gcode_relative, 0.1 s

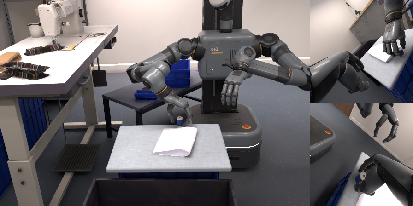R 527 -265 489, 0 0 -100, 7 100 0, 36, tips 17 21 124, 26 73 124, 6 73 124, -15 73 121. L 533 -59 575, 24 -15 -96, -86 42 -28, 40, tips 17 -18 123, 26 -75 124, 6 -75 124, -15 -75 121. Camera 1790 -286 1102, -92 -6 -39, -4 100 -5

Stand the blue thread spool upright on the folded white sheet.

T1 G91 G1 X0.0 Y0.0 Z0.0 A0.0 B0.0 C0.0 S27.7
T1 M100 (thumb) 0.0 1.4 0.0
T1 M100 (index) 0.0 -1.8 0.0
T1 M100 (middle) 0.0 -2.0 0.0
T1 M100 (ring) 0.0 -3.0 0.0
T2 G91 G1 X0.0 Y0.0 Z0.0 A0.0 B0.0 C0.0 S40.5
